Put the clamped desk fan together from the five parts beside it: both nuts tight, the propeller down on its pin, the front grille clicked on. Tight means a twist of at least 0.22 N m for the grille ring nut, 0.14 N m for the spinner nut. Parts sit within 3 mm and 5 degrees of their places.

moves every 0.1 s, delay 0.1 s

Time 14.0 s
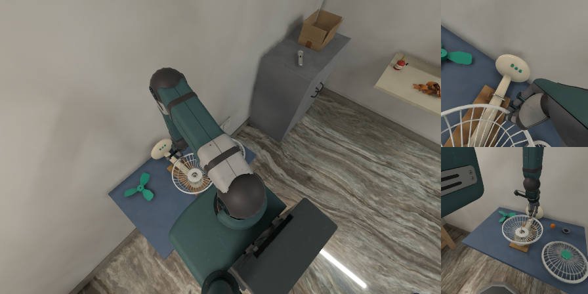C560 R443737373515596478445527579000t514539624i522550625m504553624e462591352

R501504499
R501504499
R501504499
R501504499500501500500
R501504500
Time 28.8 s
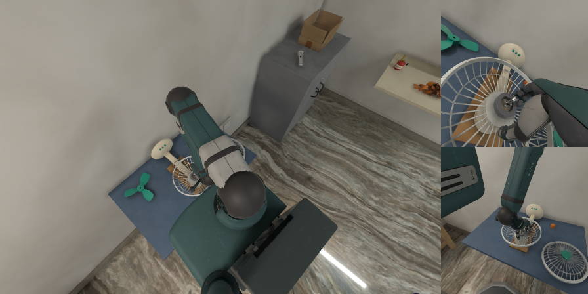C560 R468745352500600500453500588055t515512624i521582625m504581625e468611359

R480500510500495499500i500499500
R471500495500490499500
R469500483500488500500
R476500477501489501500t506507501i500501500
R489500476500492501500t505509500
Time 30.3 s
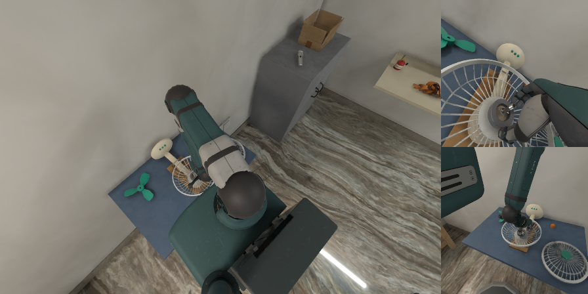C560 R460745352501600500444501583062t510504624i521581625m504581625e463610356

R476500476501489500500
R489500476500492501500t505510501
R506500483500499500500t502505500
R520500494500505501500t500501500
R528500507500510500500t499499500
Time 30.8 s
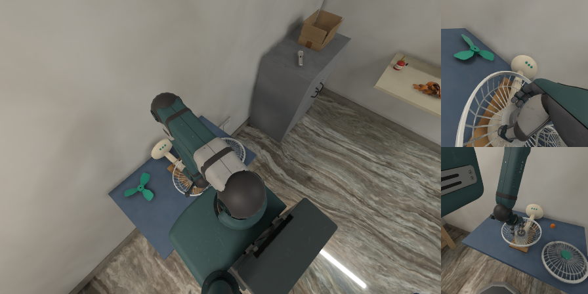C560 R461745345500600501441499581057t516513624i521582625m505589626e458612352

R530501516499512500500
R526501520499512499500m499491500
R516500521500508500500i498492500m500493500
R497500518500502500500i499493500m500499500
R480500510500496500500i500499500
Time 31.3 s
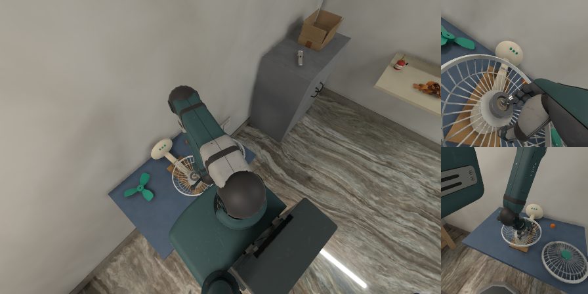C560 R467746354500600500452500588054t515512624i521581625m504580625e468611359

R471500495500490499500
R469500483500487500500
R476500477501489501500t506507500
R489500476500492501500t505510500
R507500483500498500500t502505500
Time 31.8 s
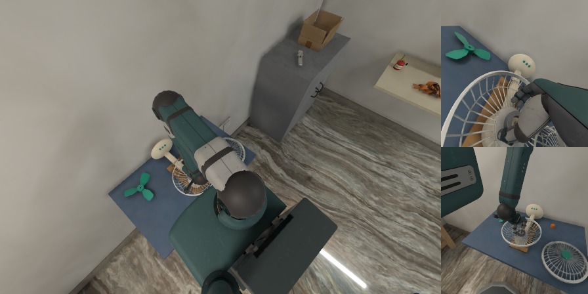C560 R456746345500600500437500578054t516513624i521581625m504582625e457611351

R520500494500505500500t500501500
R528500507499510500500t499499500
R530501516499513500500
R526501520500512500500m499491499
R516500521500508500500i498492500
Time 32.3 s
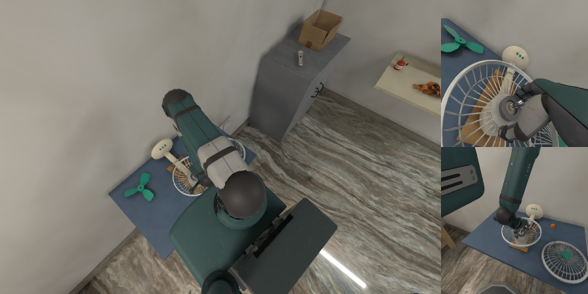C560 R468746351500600500452500587055t515512624i522584625m504581625e466613358

R497500517500502500500i499494500m500499500
R480500510500495499500i500499500
R470500496500490499500m500501500
R469500483500488500500i500501500m500501500
R477499476501489501500t506507501
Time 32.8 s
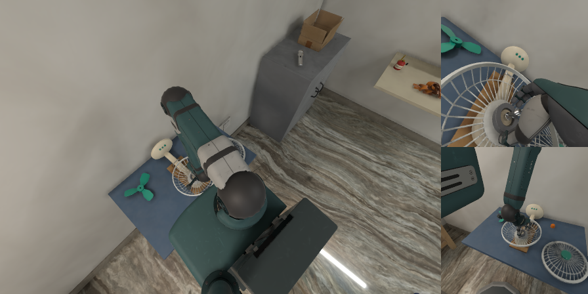C560 R457746350500600500440500580060t513506624i521581625m504582625e460610354

R489499477500493501500t505510501
R508500494499502500500t502505500
R522500512500509500500t500501500
R518500513500508500500t499499500
R507500506
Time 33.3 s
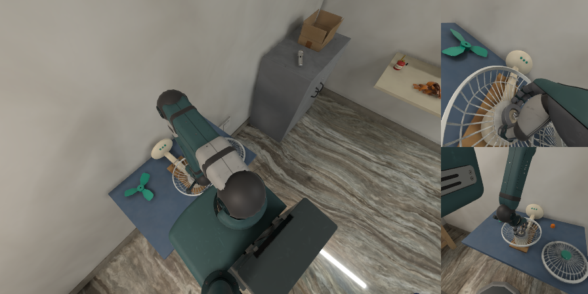C560 R461746349500600500445500583054t516513625i521581625m504582625e461611355

hold
hold
hold
hold
hold
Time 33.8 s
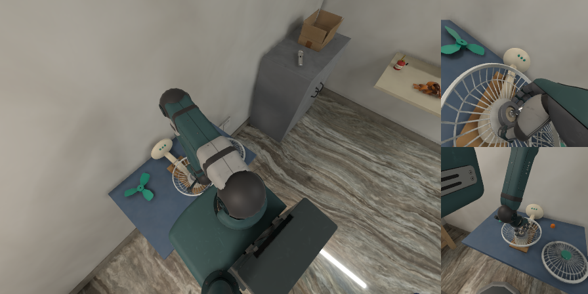C560 R462746349500600500445500583054t515512625i521581625m504582625e462611355

hold
hold
R499500493500498500500
R499500488
R510500494500502500500
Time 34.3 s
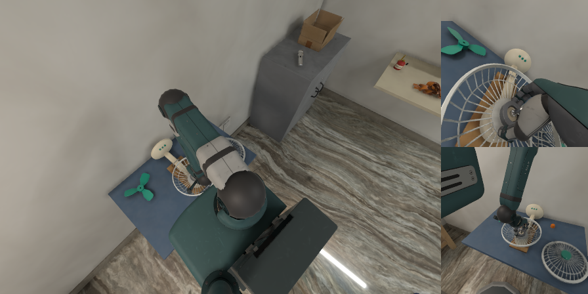C560 R462746347500600500443500582057t515512625i521583625m504585625e461612354

R522500505500508500500
R523500514500510500500m501496500
R515499519500508500500i499493500
R496499517500502500500i500494500m500499500
R479500509500495499500i500499500
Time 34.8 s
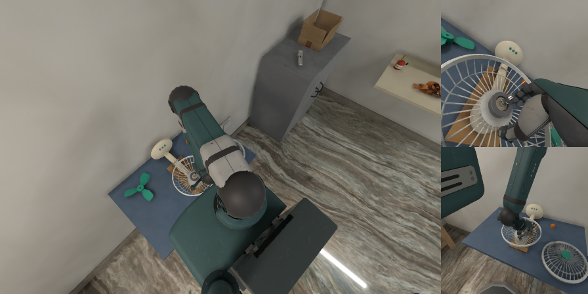C560 R466746354500600500451500587054t515512625i521581625m504582625e468611359

R470500495500490499500
R469500483500488500500
R476499477501489501500t506507500
R489500476500492501500t505510500
R507500483500499500500t502505500
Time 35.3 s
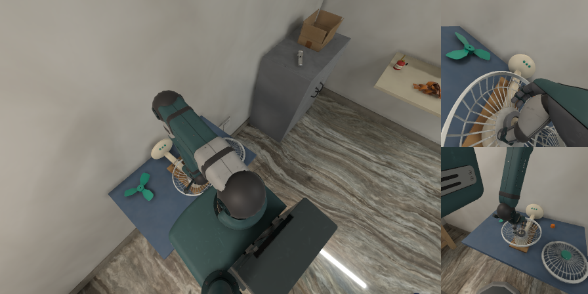C560 R456746346500600500437500578055t516512624i521581625m504582625e457611351

R520500494500505500500t500501500
R528500507500510500500t499499500
R530501516499513500500
R526501520499512500500m499491499
R516500521500508500500i499492500m500493499
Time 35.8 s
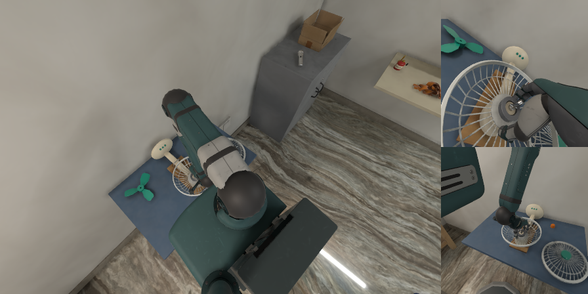C560 R467746349500600500451500587057t515512624i521586625m504582625e467613358

R497499517500502500500i499494500m500499500
R480500510500495499500i500499500
R471500496500490499500
R469500483500488500500t501501500m500501500
R476499476501489501500t506507501i500501500
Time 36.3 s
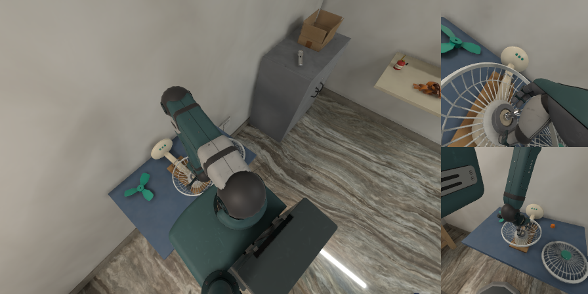C560 R458746350500600500442500582062t512504624i521581625m504581625e460610354

R489500476500492500500t505509500
R507500483500498500500t502504500
R520500494500505501500t500501500
R528500507500510501500t499499500
R530501516499513500500
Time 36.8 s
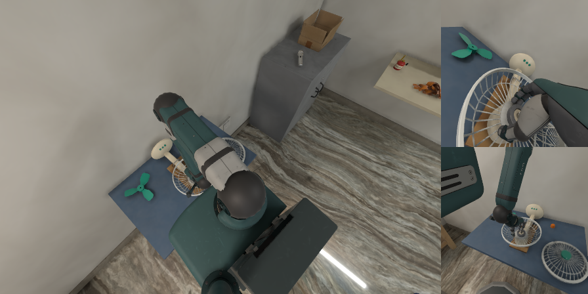C560 R462745346499600501443499582059t516512624i522585625m505589626e461613354

R526501520499512499500m499491499
R516500521500508499500i499492500m500493499
R497499517500502500500i499494500m500499500
R480499510500496500500i500499500
R470500496500490499500
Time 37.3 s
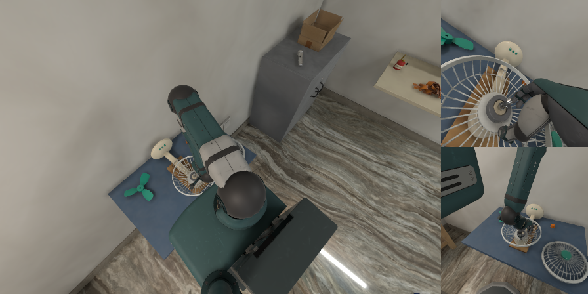C560 R464746354500600500450500587055t514511624i521581625m504581625e466610358

R468500483500487500500
R477500476501489501500t508506501m500501500
R489499477500493501500t507510501
R509493494499502500500t502505500
R522488513500509500500t500501500
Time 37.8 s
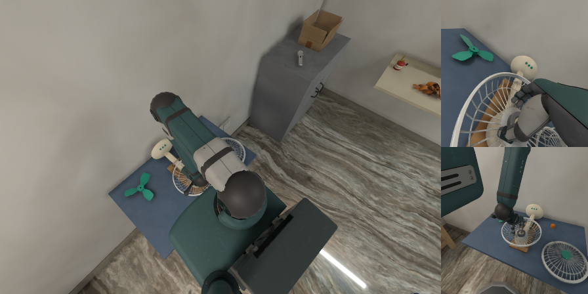C560 R458744346500600500439500579054t516513624i521581625m504582625e458610352

R518491514500508500500
R507497506500503500500
R500500500t499499500
hold
hold
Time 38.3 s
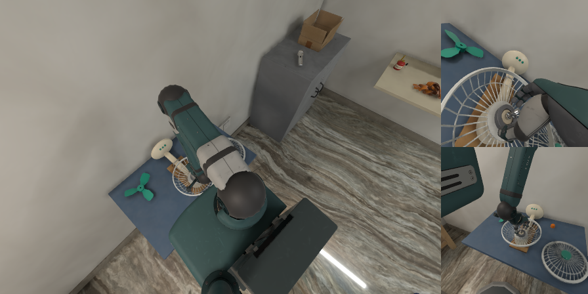C560 R462742349500600500445500583055t515512624i521581625m504582625e462608355

Rt500497500i500504501m500495499
Rt500490501i498512501m500482489
Rt500482500i496518500m501468472
Rt500480499i495516499m502468460
Rt500485498i496513498m502481462
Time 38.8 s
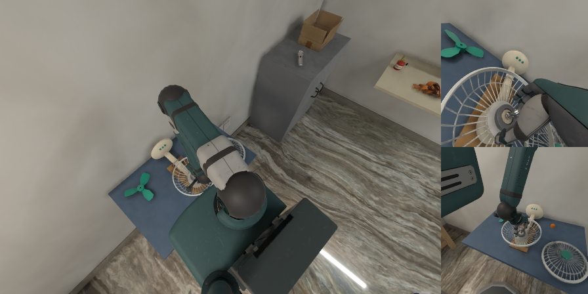C560 R462742349500600500445500583065t515495625i518599626m505551599e462608355

Rm501493476
Rm501499490
Rm500500497
Rt500508501i500495501
R501501501499504502500t500516501i500487501
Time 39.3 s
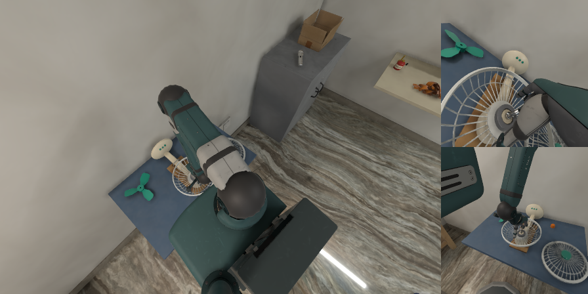C560 R462742349500600500445500584065t515492624i515600625m506544575e462608355

R501504501498507504500t500515501i500487501
R501506501497509505500t500512500
R502507502497510505500i500492499
R502507502497510506500t500506500i500497500
R502506501498509505500i500496500
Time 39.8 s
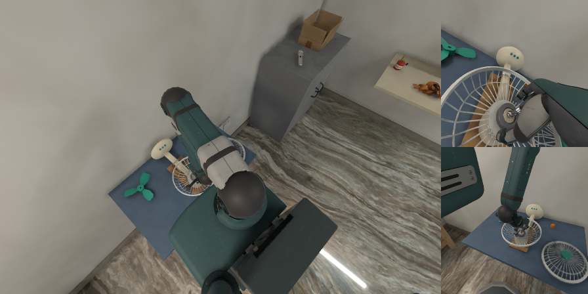C560 R462745350490599496459500591042t515508624i515586625m506544574e464612356

R501503501499506503500t500504500i500498500
Rt500511500i500489500m500499498
R500500500500500500500t500503500i500497500m500499500
Rt500498500i500501500
Rt500497500i500495500m500500501
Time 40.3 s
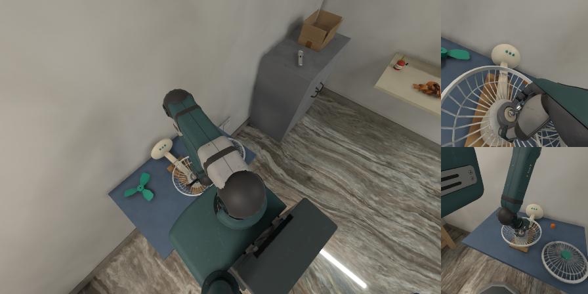C560 R462746350487599495463500593036t515512624i515582626m506543574e464613357

Ri500495500
hold
Ri500494500
Rt500504500i500495499
Rt500509499i500491498m500500497
Rt501515498i501486497
Rt501515498i502484497m500500497
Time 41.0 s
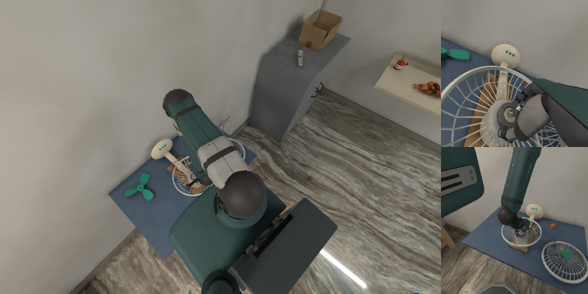C560 R462746350487599495463500593031t515513624i515575625m506543573e464613356

Rt501516498i502482497m500500497
Rm500500497
Rm500500497
Rm500500497
hold
Ri502483496m500500497
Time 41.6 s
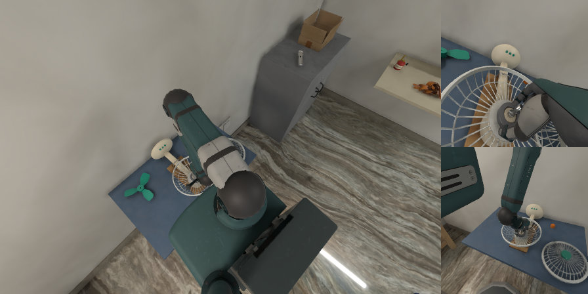C560 R462746350487599495463500593030t515514624i515574626m506543566e464613357

hold
Rm500500497
hold
hold
Rm500501499
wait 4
Rt501510499i501490498m500500501
Rt500497500i500503500m500500502
Rt498495500i501505500m500500503
Rt492496500i508503500m500500503
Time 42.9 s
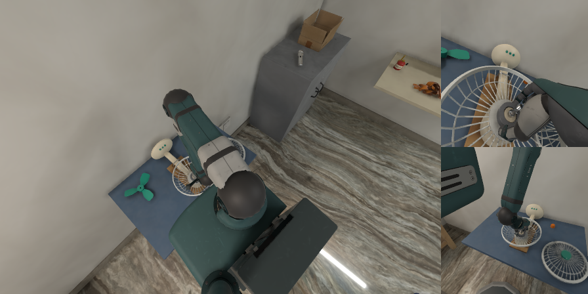C560 R462746350487599495463500593035t514511624i516578625m506544565e464613357

Rt484501500i515498500
Rt481506500i519493500m500500502
Rt485509500i514492500
Rt496512500i505490499m500500502
Rt506516500i496485498
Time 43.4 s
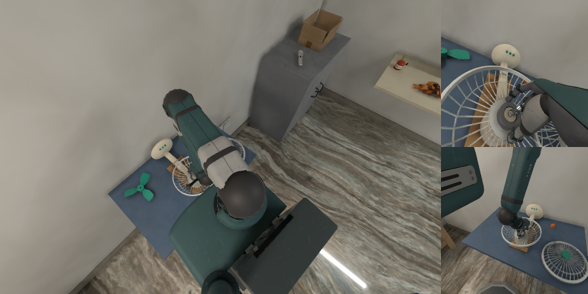C560 R462746350487599495463500593025t494517624i536570625m506544568e464613357

Rt511519499i491482496
Rt514513501i491485497
Rt514512500i490486496
Rt515512500i490486496m500500501
Rt516512499i489487496
Rt518512498i488487495
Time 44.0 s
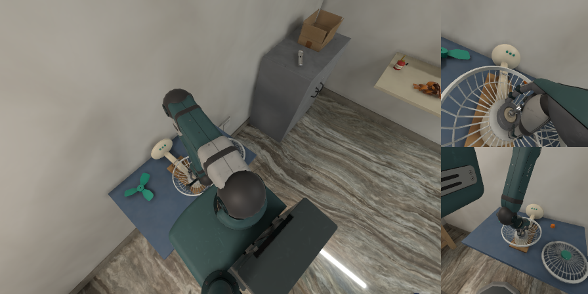C560 R462746350488599495463500593021t496520624i533568626m506544569e464613356

Rt521513498i488487495
Rt523513499i489486496
Rt522516498i491484496
Rt517517497
Rt511515498i497484497
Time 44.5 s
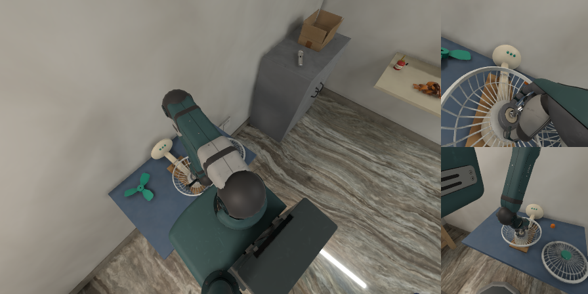C560 R461746350487599495462500593029t507515624i518574626m506544570e464613356

Rt509506500i497493499
Rt509497501i497503500
Rt509495501i497504500
hold
Rt500497500i500501500
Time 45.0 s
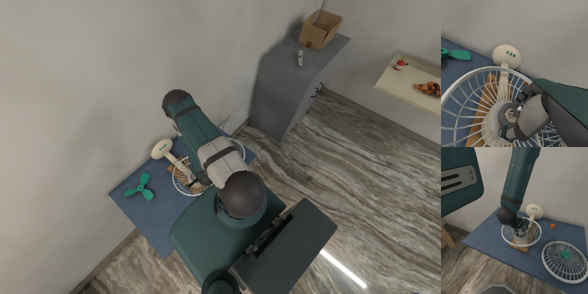C560 R462746350487599495463500593035t517511625i514578626m506544570e464613356

Ri501501500
Rt498499500i502500500
Rt500501500i500501500m500500501
Rt499503500i501503500m500499504
Rm500499505
R500499500t499499500i501505500
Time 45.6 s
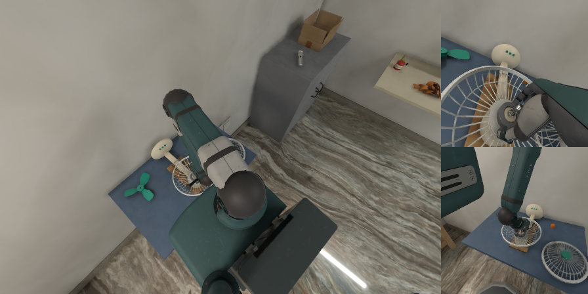C560 R462746350487599495463500593036t516511625i515581626m506543573e464613357

R499495500m500500501
R498490500
R494485499500498500500
R488483498500495499500
R478482498501490498500
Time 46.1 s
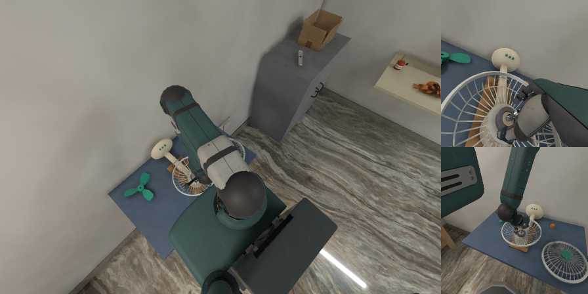C560 R458739350488599495458500591040t515509625i515584626m506543574e462606355

R470481497502485496500
R466484496503483496500
R464488495503483496500t500504500i500496500
R463492495503483496500
R462495495504483496500
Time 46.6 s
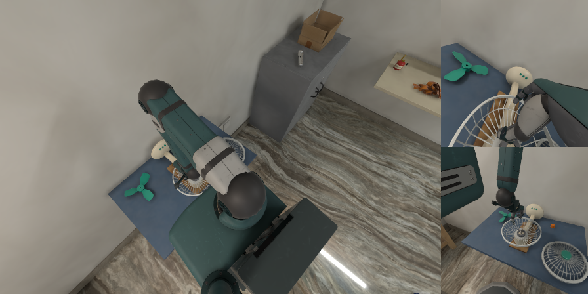C560 R440733348498600498432500574035t515512625i515581626m506543574e452594345

R461498494504483496500t500503500i500496500
R460500494504483496500t500503500
R460503493505483496500
R460505493505483497500t500503499i500495499
R458508493506483497500t501511498i501487498m500500498
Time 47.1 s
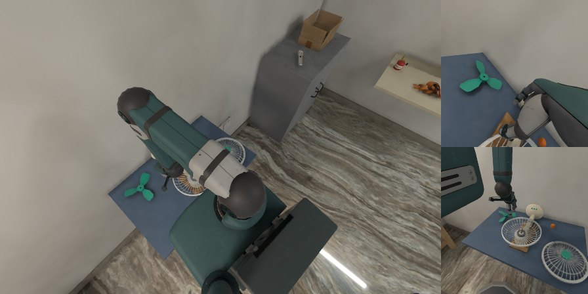C560 R422734346504600507414500551030t515516625i515577626m506543574e442593334

R457510493506483497500t500501500i499500500m500500501
R456513493506484498500m500500501
R455516493507484498500i499507501m500500501
R455520492507484499500
R455524492507485499500
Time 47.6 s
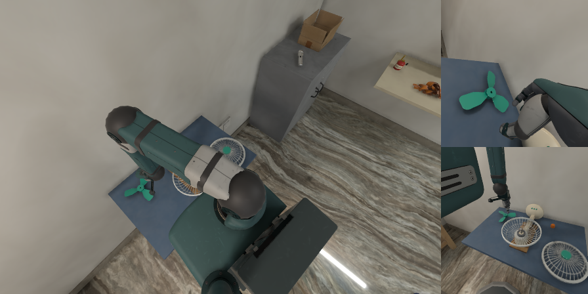C560 R396743343505598522402500519028t515517625i515577626m506543574e435602324

R457529493506487500500
R461530494504490500500
R475522495
R489511497
R497504498500500501500
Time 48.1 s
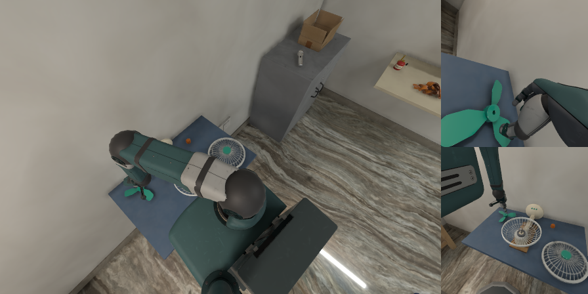C560 R382754342503596527400501508028t515517625i515577626m506543574e432617319

hold
R500500500
hold
hold
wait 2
R500509499
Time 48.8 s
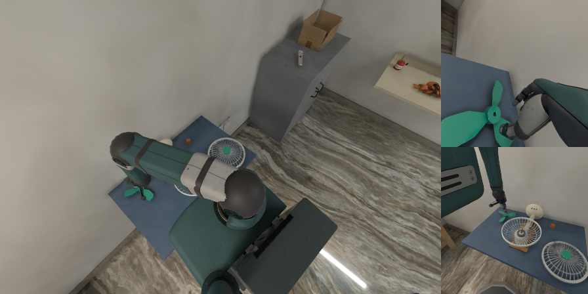C560 R382754341502596527400500508028t515517625i515577626m506543574e432618319

R500519499
R501524499
R500522499
R500516499
R500510499
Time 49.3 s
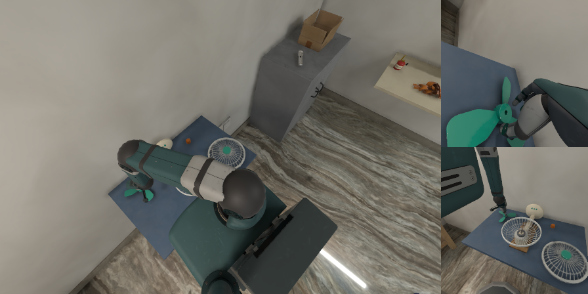C560 R382765341502596527400500508028t515517625i515577626m506543574e433629318

hold
R500501500
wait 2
Rt500507500i500494500
hold
Rt500507500i500494500
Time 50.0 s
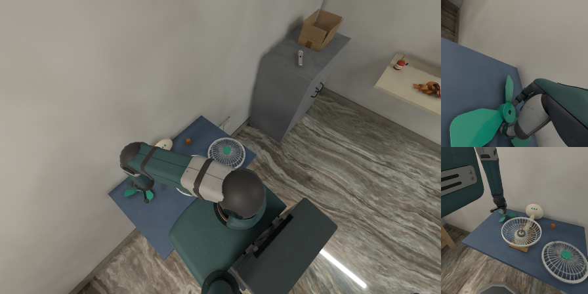C560 R382766341502596527400500508022t515521625i515573626m506543574e433630318

Rt500505500i500493500
Rt500505500i500493500
Rt500502499i500496499
Rt500508498i501492498m500500498
Rt501513496i502487496m500500497
Rt501515496i502486496m500500497
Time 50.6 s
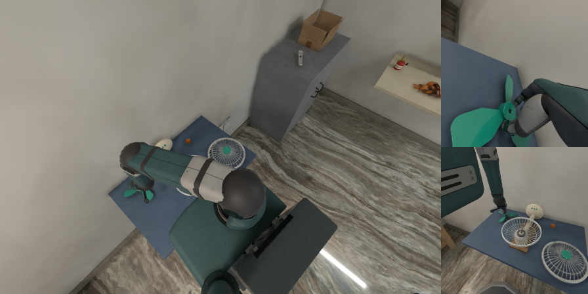C560 R382766341502596527400500508017t515524624i515569625m506543572e433630318

Rt501516496i502485496m500500497
Ri502485496m500500497
Rm500500497
Rt501516496m500500497
R501496500t502517496i502484496m500500497
R503490500m500500497
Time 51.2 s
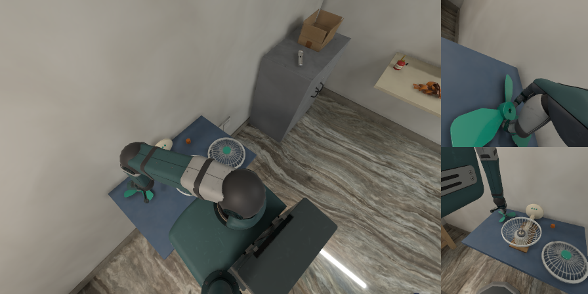C560 R382765341502596527400500508016t515525624i515568625m506543567e433629318

R507479501m500500497
R513468502500501500500
R520459503500502500500
R527455504500503500500t501516496m500501498
R533456505500504500500
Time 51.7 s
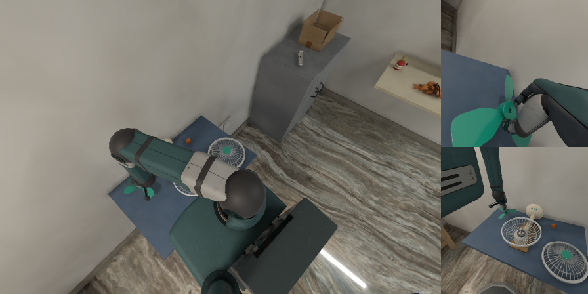C560 R392745342502596527401499511016t515525624i515569625m506544563e433609321

R538459505500505500500
R543465507500506499500
R547471508500507499500
R551477508500508499500
R554481508500509499500
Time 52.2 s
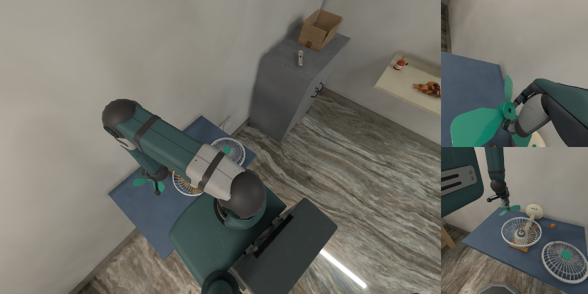C560 R416729344506596526403499523016t515525624i515569625m506544562e439590328

R556486509500510500500
R556491509500511500500
R557495509500512499500
R557498510500513499500
R557502509500514499500
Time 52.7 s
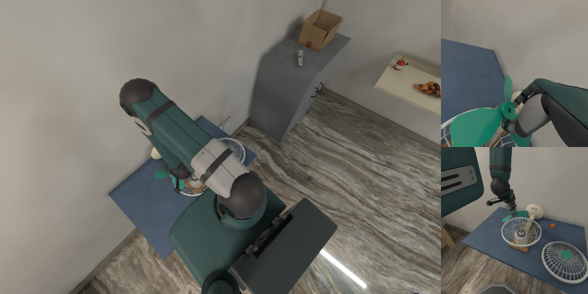C560 R446725348511596524410499544016t515525624i515569625m506544562e450588341

R556507509500515499500
R545508508501512500500
R527506505501507500500
R512504502500503499500
R505502501
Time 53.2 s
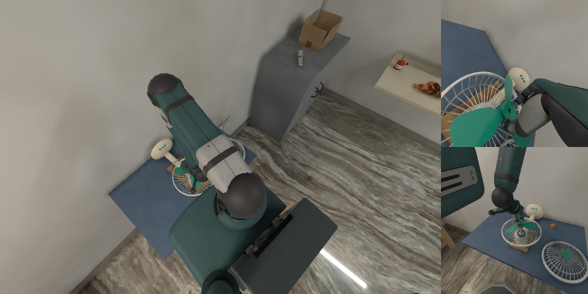C560 R462728350515596522418500557016t515525624i515569625m506544562e460595352

R502500501
hold
hold
hold
hold
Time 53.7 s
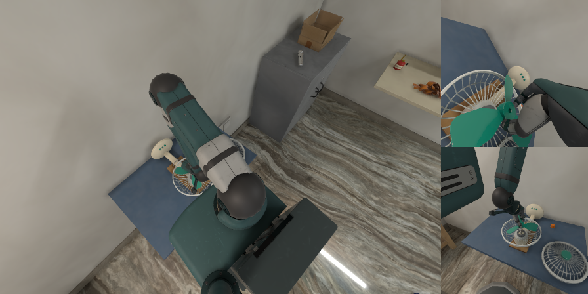C560 R462728350515596522418500557016t515525624i515569625m506544562e461595352

hold
R501501501500501501500
R501503501499503501500
R501505501498504502500
R502506501498504502500
R502505501499503502500
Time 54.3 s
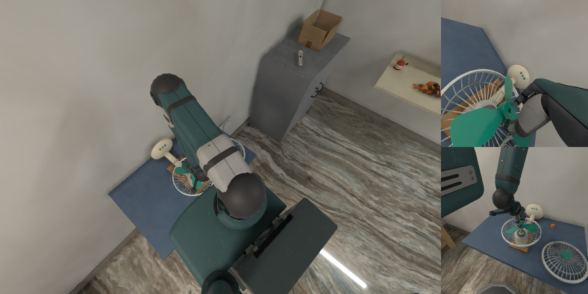C560 R463730350514597520420499560016t515525624i515569625m506544562e461597353

R501505501499502501500
R500505500
R500505500500500500500
R500505500
R500505500
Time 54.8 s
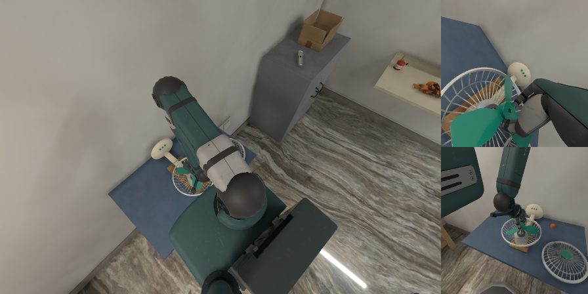C560 R463733350514597519422499562016t515525624i515569625m506544562e461600354

R500505500
R500505500
R500505500
R500505500
R500505500
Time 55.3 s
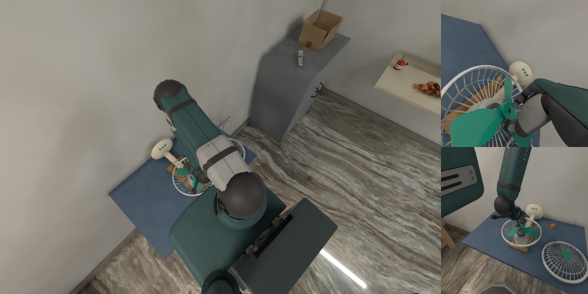C560 R463736350514597519422499562016t515525624i515568625m506544562e461603354

R500505500
R500504500
R500504500
R500504500
R500504500
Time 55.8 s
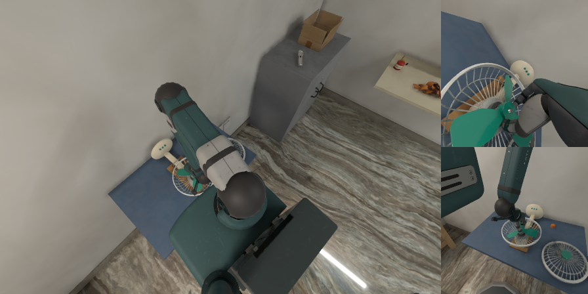C560 R463738351514597519422499562016t515525624i515568625m506544562e461605354

R500503500
R500502500
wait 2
Rt501510498i502489498
Rt500502500i500497500
Rt500498500i500501500
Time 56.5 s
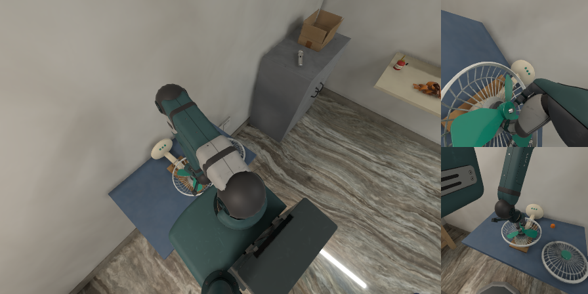C560 R463739351514597519422499562017t515525624i515569626m506544562e461606354

Rt500497500i500503500
Rt500494500i500507500m500500501
Rt500493500i500507500m500499506
Rt500496500i500504500m500499508
Rm500499508
